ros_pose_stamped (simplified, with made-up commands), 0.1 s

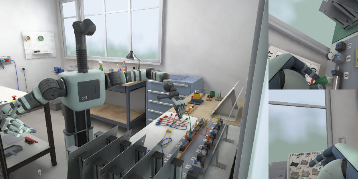R 448 -387 320, 57 72 -41, 81 -38 46, 17, tips 13 19 105, 13 60 105, 5 37 62, -8 34 55. L 547 360 210, 29 2 -96, -88 39 -26, 3, tips 14 -28 104, 13 -50 105, 6 -38 53, -9 -37 47. Base. Camera 1168 -483 632, -75 61 -25, 63 78 -1
right_pose: {position: {x: 0.4479, y: -0.3867, z: 0.3202}, orientation: {x: -0.634, y: -0.550, z: -0.534, w: 0.102}}
right_gripper: {position: 0.0167}
right_thumb: {thumb_x: 0.0127, thumb_y: 0.0188, thumb_z: 0.1049}
right_index: {index_x: 0.0126, index_y: 0.0595, index_z: 0.1054}
right_middle: {middle_x: 0.0051, middle_y: 0.0367, middle_z: 0.0621}
right_ring: {ring_x: -0.0081, ring_y: 0.0340, ring_z: 0.0553}
left_pose: {position: {x: 0.5471, y: 0.3600, z: 0.2104}, orientation: {x: -0.548, y: 0.823, z: -0.074, w: 0.129}}
left_gripper: {position: 0.0032}
left_thumb: {thumb_x: 0.0137, thumb_y: -0.0283, thumb_z: 0.1038}
left_index: {index_x: 0.0131, index_y: -0.0503, index_z: 0.1049}
left_middle: {middle_x: 0.0057, middle_y: -0.0379, middle_z: 0.0531}
left_ring: {ring_x: -0.0088, ring_y: -0.0365, ring_z: 0.0468}
base: {forward: 0.0000, left: 0.0000, turn_left: 0.000}

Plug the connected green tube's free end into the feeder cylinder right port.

right_pose: {position: {x: 0.4479, y: -0.3866, z: 0.3202}, orientation: {x: -0.634, y: -0.550, z: -0.534, w: 0.102}}
right_gripper: {position: 0.0166}
right_thumb: {thumb_x: 0.0124, thumb_y: 0.0192, thumb_z: 0.1045}
right_index: {index_x: 0.0127, index_y: 0.0595, index_z: 0.1051}
right_middle: {middle_x: 0.0051, middle_y: 0.0360, middle_z: 0.0619}
right_ring: {ring_x: -0.0081, ring_y: 0.0342, ring_z: 0.0545}
left_pose: {position: {x: 0.5901, y: 0.3512, z: 0.2117}, orientation: {x: -0.499, y: 0.846, z: -0.035, w: 0.182}}
left_gripper: {position: 0.0000}
left_thumb: {thumb_x: 0.0147, thumb_y: -0.0398, thumb_z: 0.0998}
left_index: {index_x: 0.0151, index_y: -0.0383, index_z: 0.1003}
left_middle: {middle_x: 0.0056, middle_y: -0.0380, middle_z: 0.0534}
left_ring: {ring_x: -0.0088, ring_y: -0.0361, ring_z: 0.0472}
base: {forward: 0.0000, left: -0.0001, turn_left: 0.000}
